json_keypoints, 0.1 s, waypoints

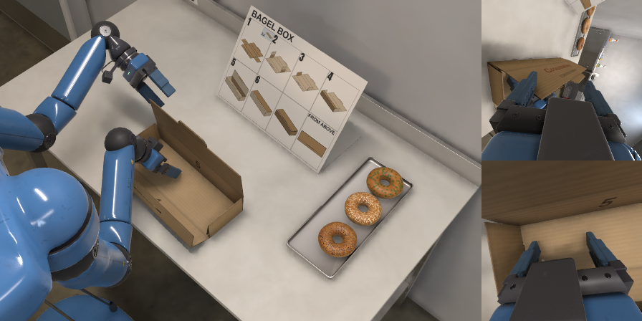R 516 85 20, 51 -3 -86, -7 -100 0, 93. L 590 142 186, 6 -86 -50, 3 -50 86, 94. Base. Camera -57 -720 1356, 44 39 -81, 67 -74 0
{"right": {"points": [455.0, 89.1, 123.5, 519.6, 141.5, 20.1, 512.0, 28.5, 20.1]}, "left": {"points": [583.5, 245.1, 246.0, 592.1, 113.1, 234.7, 588.6, 170.2, 136.5]}, "base": [0.0, 0.0, 0.000]}

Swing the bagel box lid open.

{"right": {"points": [456.7, 88.9, 115.7, 520.3, 141.8, 12.0, 513.3, 28.9, 11.8]}, "left": {"points": [581.8, 245.6, 243.5, 590.4, 113.5, 232.6, 586.4, 170.3, 134.2]}, "base": [-0.1, -0.2, -0.001]}
